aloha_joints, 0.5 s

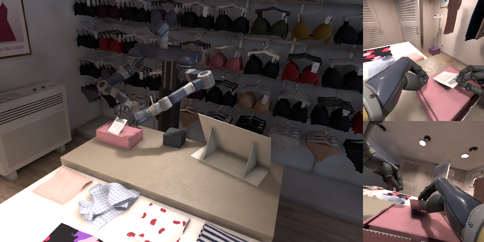R joints 39 52 -112 98 -58 -57 130, 555 4 145, 76 45 -47, 57 -11 81, 0, tips 14 42 124, 23 52 125, 6 56 123, -10 43 56, -22 42 51. L joints 45 95 -115 80 -17 14 154, 612 107 159, 3 -64 -77, -96 20 -21, 0, tips 16 -46 123, 22 -52 126, 7 -48 124, -10 -42 56, -22 -42 51. Torso joints 617. Base. Camera 1753 914 820, -84 -35 -41, -42 91 7
[0.790, 1.653, -2.008, 1.405, -0.294, 0.240, 2.684, 0.00, 0.016, -0.046, 0.123, 0.022, -0.052, 0.126, 0.007, -0.048, 0.124, -0.010, -0.042, 0.056, -0.022, -0.042, 0.051, 0.685, 0.902, -1.963, 1.706, -1.021, -0.992, 2.263, 0.00, 0.014, 0.042, 0.124, 0.023, 0.052, 0.125, 0.006, 0.056, 0.123, -0.010, 0.043, 0.056, -0.022, 0.042, 0.051, 0.617, 0.000, 0.000, 0.000]

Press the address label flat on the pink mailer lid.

[0.527, 1.558, -2.075, 1.298, -0.259, 0.061, 2.693, 0.00, 0.018, -0.070, 0.110, 0.020, -0.037, 0.119, 0.005, -0.037, 0.118, -0.011, -0.043, 0.056, -0.021, -0.041, 0.051, 0.710, 0.853, -2.029, 1.667, -1.114, -1.012, 2.326, 0.00, 0.015, 0.045, 0.122, 0.022, 0.049, 0.124, 0.006, 0.055, 0.123, -0.011, 0.043, 0.056, -0.022, 0.042, 0.051, 0.617, 0.000, 0.000, 0.000]
